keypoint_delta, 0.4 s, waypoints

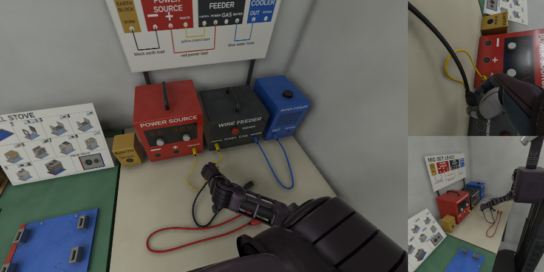R 42 633 331, 39 74 54, -82 0 58, 9, tips 13 25 104, 14 54 105, 5 37 53, -9 36 47, -18 35 43. Base. Head -27 50. Camera 699, 0 77 64, 100 0 0

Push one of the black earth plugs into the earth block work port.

R417492483459506521468506503t503518494i502482493m500500500r501499501l501499500 B500500500 E500500
